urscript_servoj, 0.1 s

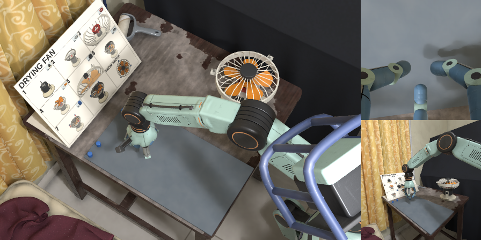R joints -17 41 66 -4 63 53, 578 184 77, 0 0 -100, 83 -55 0, 29, tips 0 -23 146, 19 11 146, -20 11 146. Torso joints 155. Base. Camera -31 670 1664, 32 -35 -88, -76 -65 -2
servoj([-0.3034, 0.7127, 1.1463, -0.0673, 1.0932, 0.9165])
rq_move(202)
set_thumb([0.000, -0.023, 0.146])
set_index([0.019, 0.011, 0.146])
set_middle([-0.020, 0.011, 0.146])
set_torso([0.155])
set_base([0.000, 0.000, 0.0000])

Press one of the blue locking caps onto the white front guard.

servoj([-0.3030, 0.7112, 1.1480, -0.0668, 1.0919, 0.9151])
set_middle([-0.020, 0.012, 0.146])
